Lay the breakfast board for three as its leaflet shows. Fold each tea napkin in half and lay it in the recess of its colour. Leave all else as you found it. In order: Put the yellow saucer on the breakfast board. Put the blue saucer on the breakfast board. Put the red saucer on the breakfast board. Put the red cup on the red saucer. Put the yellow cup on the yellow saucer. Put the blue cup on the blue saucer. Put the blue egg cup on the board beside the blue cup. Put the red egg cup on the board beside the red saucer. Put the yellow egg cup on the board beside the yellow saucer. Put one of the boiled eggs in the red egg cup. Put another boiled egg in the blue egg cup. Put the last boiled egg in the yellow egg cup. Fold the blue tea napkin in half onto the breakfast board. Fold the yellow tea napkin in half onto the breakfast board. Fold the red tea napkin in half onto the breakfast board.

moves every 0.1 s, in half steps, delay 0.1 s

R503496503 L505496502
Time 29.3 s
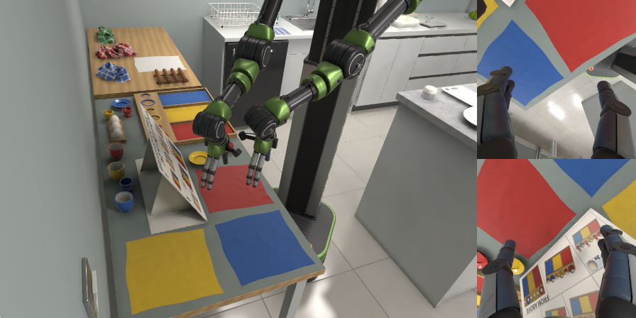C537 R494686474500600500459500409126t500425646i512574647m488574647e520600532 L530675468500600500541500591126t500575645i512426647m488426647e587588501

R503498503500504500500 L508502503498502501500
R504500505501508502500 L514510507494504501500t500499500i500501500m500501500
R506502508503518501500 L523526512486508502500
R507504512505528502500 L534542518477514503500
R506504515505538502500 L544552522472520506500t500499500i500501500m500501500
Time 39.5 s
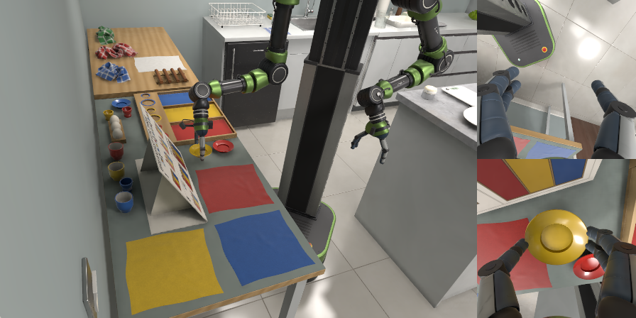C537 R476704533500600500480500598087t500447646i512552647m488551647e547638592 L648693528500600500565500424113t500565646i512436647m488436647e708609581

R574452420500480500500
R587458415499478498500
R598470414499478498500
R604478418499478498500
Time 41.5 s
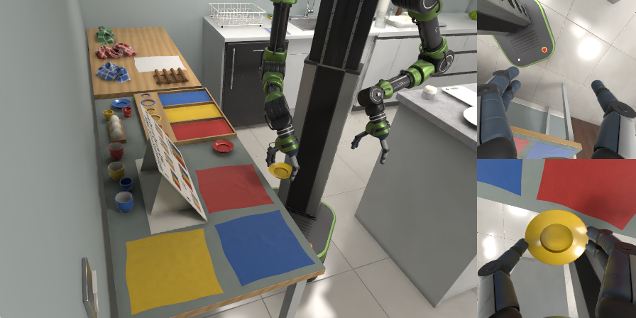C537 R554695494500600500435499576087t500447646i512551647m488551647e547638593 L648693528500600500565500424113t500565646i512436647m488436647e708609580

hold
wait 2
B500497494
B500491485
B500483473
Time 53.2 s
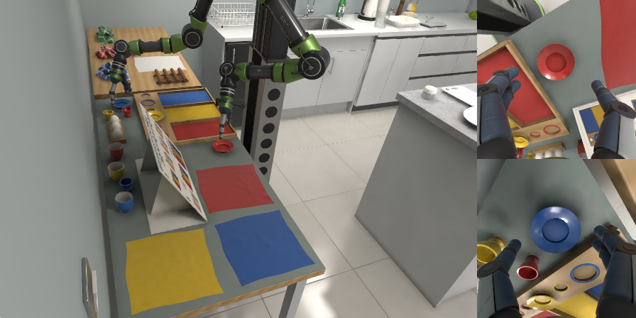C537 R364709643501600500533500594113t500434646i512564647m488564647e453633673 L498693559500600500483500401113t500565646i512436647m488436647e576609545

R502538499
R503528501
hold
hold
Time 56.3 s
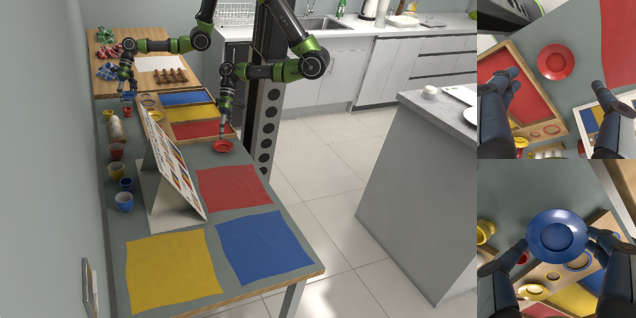C537 R377704644500600500529500596087t500447645i512552647m488551647e469637675 L498693559500600500483500401113t500565646i512436647m488436647e576609545

R595500514500492500500
R590504511
R570512511499494498500
R550520511
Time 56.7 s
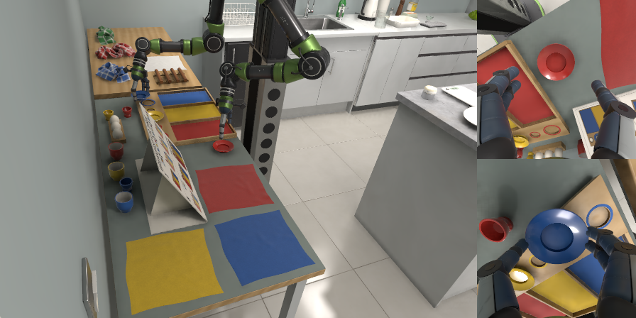C537 R392704646500600500525500597087t500447645i512552647m488551647e483638678 L499693559500600500483500401113t500565646i512436647m488436647e576609545

R530520509
R516516506
hold
hold
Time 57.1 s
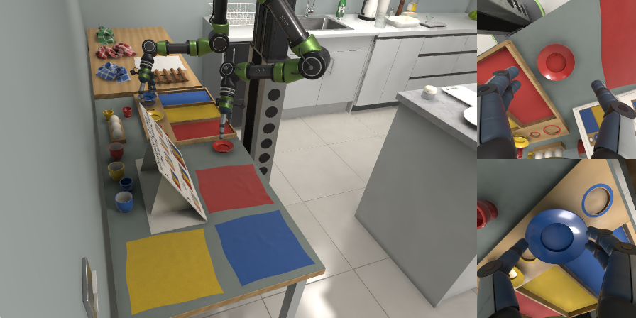C537 R397707647500600500524500597087t500447645i512552647m488551647e486638678 L499693559500600500483500401113t500565646i512436647m488436647e576609545

R501502502
hold
hold
hold
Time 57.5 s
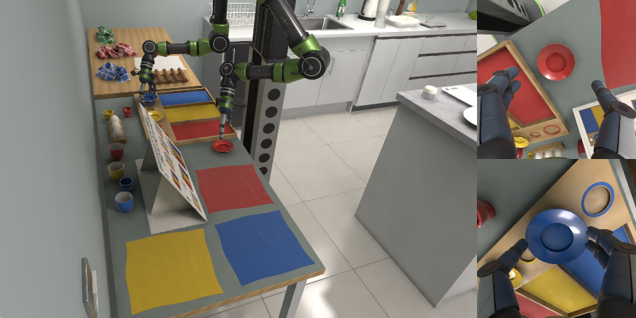C537 R398707648501600500524500597087t500447645i512552647m488551647e486638678 L499693559500600500483500401113t500565646i512436647m488436647e576609545

hold
R500500500
R499504498
R499508498
R499512498
R499514498
R499514498
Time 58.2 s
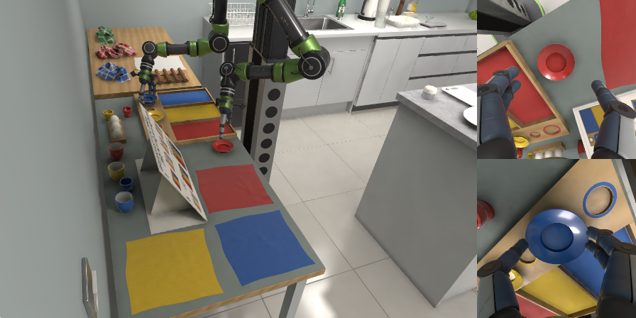C537 R397709647501600500524500597087t500447645i512552647m488551647e485638678 L499693559500600500483500401113t500565646i512436647m488436647e576609545

R500512500
hold
hold
hold
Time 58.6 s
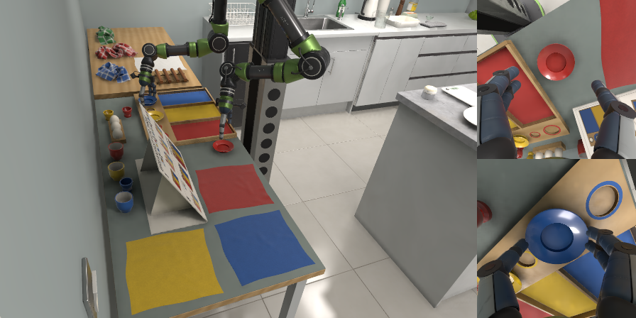C537 R397711647501600500524500597087t500447645i512552647m488552647e485638678 L499693559500600500483500401113t500565646i512436647m488436647e576609545

R500500500t500509500i500493500m500493500
Rt500503500i500498500m500498500
Rt500499500i500501500m500501500
Rt500498500i500502500m500502500
Rt500497500i500503500m500503500
Rt500496500i500504500m500504500
Rt500489500i500511500m500511500
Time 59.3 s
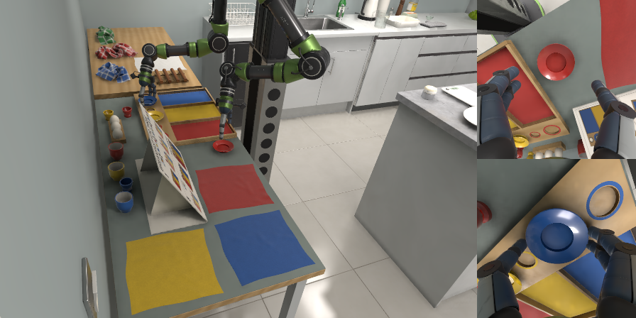C537 R397711647501600500524500597093t500444645i512555646m488554646e485638678 L499693559500600500483500401113t500565646i512436647m488436647e576609545

hold
hold
Rt500498500
hold
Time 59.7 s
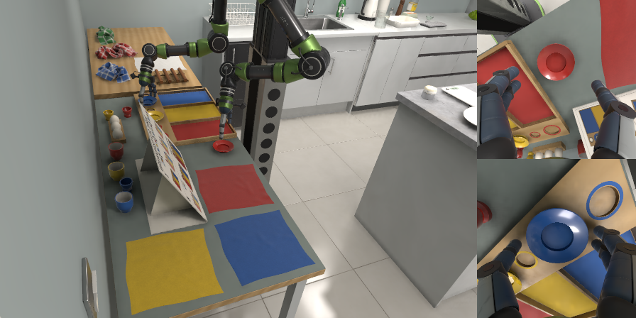C537 R397711647501600500524500597114t500434645i512565647m488564647e485638678 L499693559500600500483500401113t500565646i512436647m488436647e576609545

hold
R501490502
R503480501
R501460502
R501444502
R500428504
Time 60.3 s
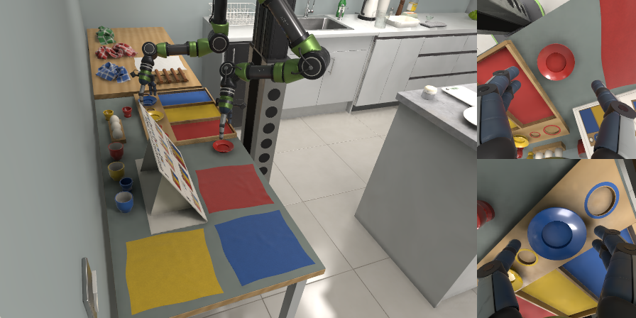C537 R397707647500600500524500597114t500434645i512565647m488564647e486638678 L499693559500600500483500401113t500565646i512436647m488436647e576609545

R500420511500502500500t500501500i500499500m500499500
R496420532500504500500t500505501i500496501m500496501
R492428558500506500500t500504500i500497500m500497500
R488448584502510499500t500503500
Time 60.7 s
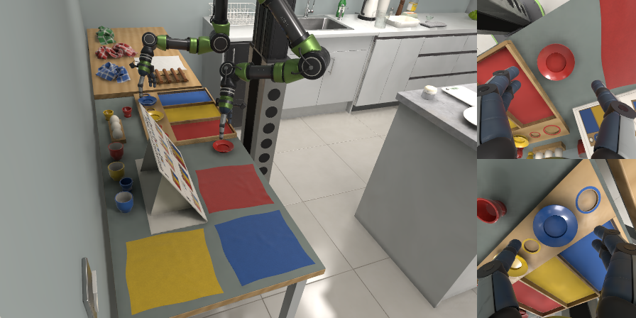C537 R397696649500600500525500597111t500435645i512564647m488563647e487638678 L499693559500600500483500401113t500565646i512436647m488436647e576609545

R485466602502512499500t500506501i500496501m500496501
R484476616502512499500t500501500i500499500m500500499
R485480622500512500500t500504500i500497500m500497500
R487482626500512500500t500501499i500499499
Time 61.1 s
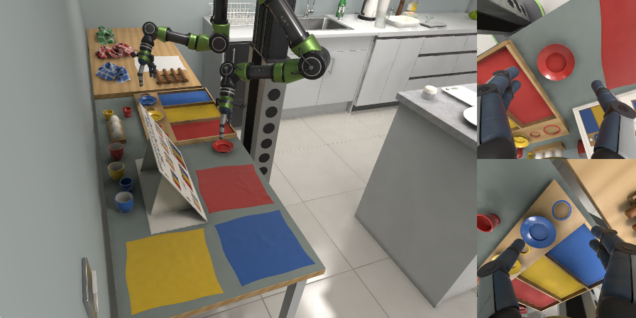C537 R394688666500600500531500595102t500440646i512560647m488560647e485638677 L499693559500600500483500401113t500565646i512436647m488436647e576609545

R487484626502514499500t500504500i500496500m500495500
R487482621502514499500t500504500i500496500
R486482619502514499500t500505500i500495500m500496500
R486482619502512499500t500504500i500496500m500495500
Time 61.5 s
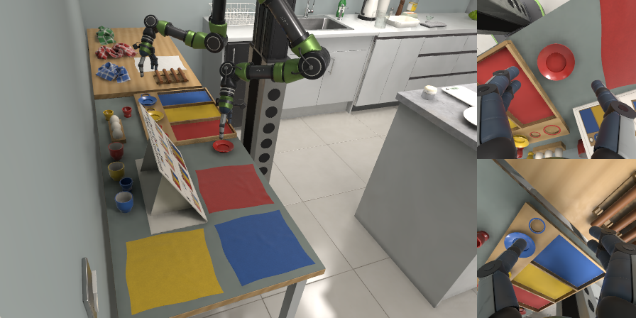C537 R392685686500600499539501592094t500445646i512556647m488555647e480638679 L499693559500600500483500401113t500565646i512436647m488436647e576609545

R484482620502512499500t500505500i500496500m500495500
R483484616502512499500t500505500i500495500m500495500
R484484609502512499500t500505500i500492500m500495500
R489488590502510499500t500505500i500495500m500495500
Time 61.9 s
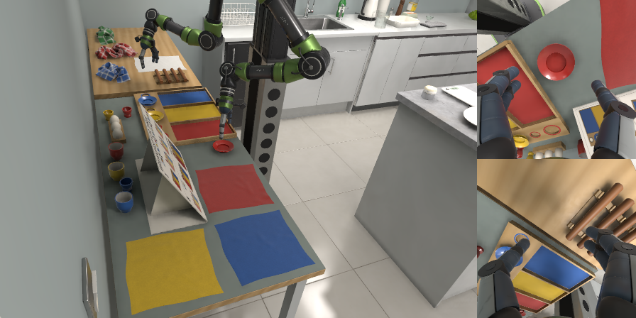C537 R389683706500600499545500589083t500450646i512551647m488550647e472638683 L499693559500600500483500401113t500565646i512436647m488436647e576609545

R494490566t500505500i500495500m500495500
R499494538t500501500i500499500m500499500
Rt500504500i500496500m500497500
Rt500501500i500497500m500497500
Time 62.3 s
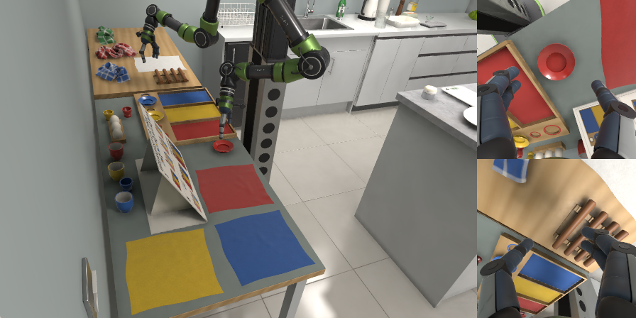C537 R388681716501600500548500588074t500455646i512546647m488546647e469637687 L499693559500600500483500401113t500565646i512436647m488436647e576609545

R500498500t500504500
R500498500500502500500t500499500
Rt500499500
Rt500499500
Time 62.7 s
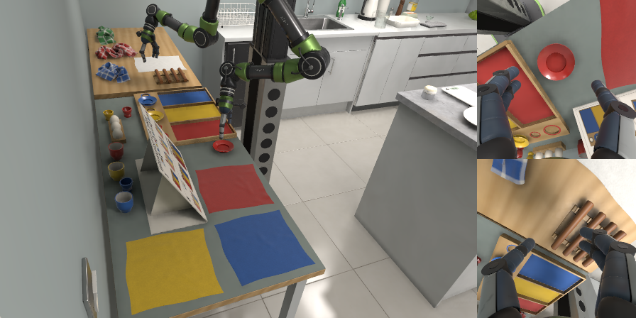C537 R388681716501600500548500587069t500457646i512543647m488543647e469637687 L499693559500600500483500401113t500565646i512436647m488436647e576609545

hold
L500504500500502500500
L502512499500506500500
L503528501500512500500
L503546501500522500500
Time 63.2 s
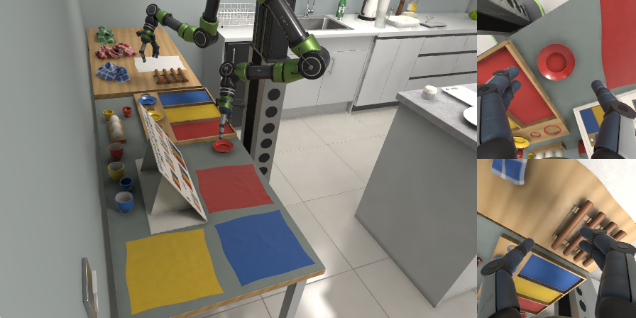C537 R388681717501600500549500587070t500456646i512543647m488543647e469637687 L498694559500600500482500402113t500565646i512436647m488436647e576609544

L503560501500528500500
L504568500500530500500
L505568502500526500500
L503562503
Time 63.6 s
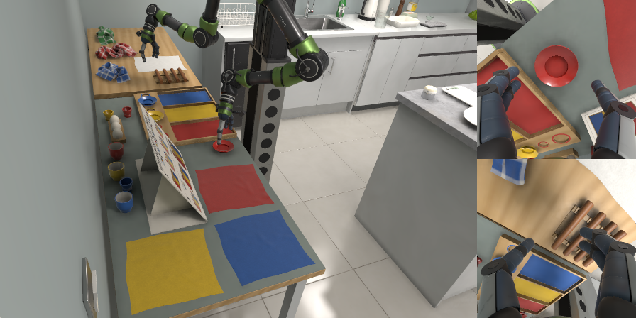C537 R388681717501600500549500587070t500456646i512543647m488543647e469637687 L499703559500600500467500405113t500565646i512436647m488436647e572610539

L501556502501508502500
L500548500
L502540499
L500528500500500500500
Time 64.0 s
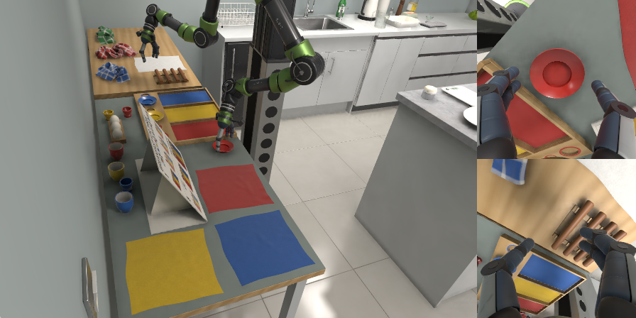C537 R388681716501600500549500587070t500456646i512543647m488543647e469637687 L499713559500600500462500407113t500565646i512436647m488436647e569613539

L500518500
L500508500
hold
hold
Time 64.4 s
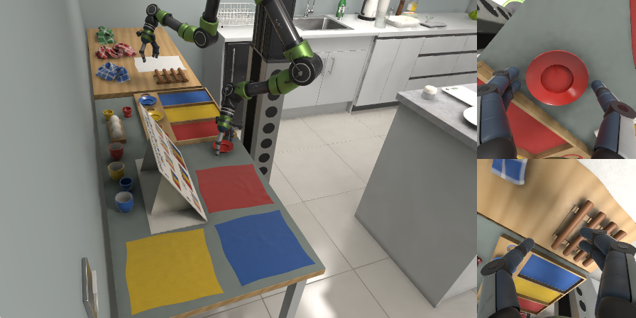C537 R388681717501600500549500587070t500456646i512543647m488543647e469637687 L499716559500600500462500407113t500565646i512436647m488436647e569614540

Lt500497500i500504500m500504500
Lt500489500i500512500m500512500
Lt500489500i500512500m500512500
Lt500489500i500512500m500512500
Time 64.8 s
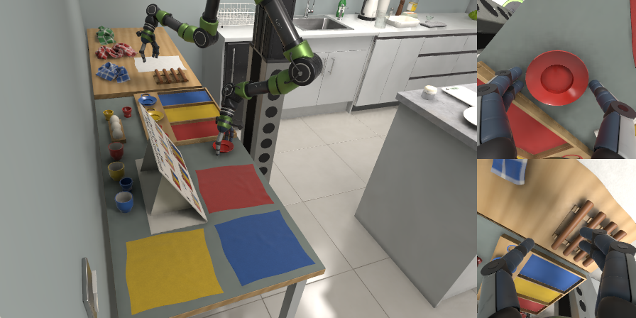C537 R388681717501600500549500587070t500456646i512543647m488543647e469637687 L499716559500600500462500407095t500557646i512445647m488445647e569614540

Lt500496500i500505500m500505500
Lt500501500i500501500m500501500
Lt500496500i500503500m500503500
Lt500490500i500506500m500507500
Lt500487500i500508500m500509500
Li500509501
Lt500488500i500511500m500511500
